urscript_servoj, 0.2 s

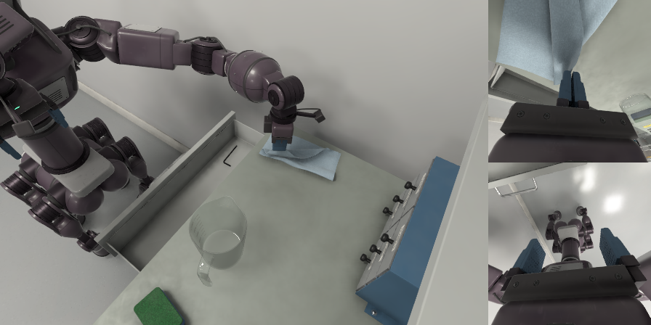R joints 119 55 -41 122 -65 115 -79, 524 -84 1136, 0 0 -100, 0 -100 0, 94. L joints 99 57 -42 59 76 -98 53, 876 329 946, 7 -10 -99, 54 -84 12, 2. Torso joints 103. Camera 1100 -144 1565, -35 47 -81, 81 59 -1
servoj([2.0734, 0.9635, -0.7152, 2.1368, -1.1289, 2.0134, -1.3723]) # right
rq_move(0) # right
servoj([1.7316, 1.0000, -0.7353, 1.0294, 1.3266, -1.7079, 0.9237]) # left
rq_move(250) # left
set_torso([0.103])

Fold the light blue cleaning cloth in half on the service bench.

servoj([2.0748, 0.9627, -0.7159, 2.1361, -1.1290, 2.0143, -1.3719]) # right
servoj([1.6524, 1.0913, -0.6728, 1.1334, 1.3737, -1.7005, 1.0102]) # left
rq_move(252) # left
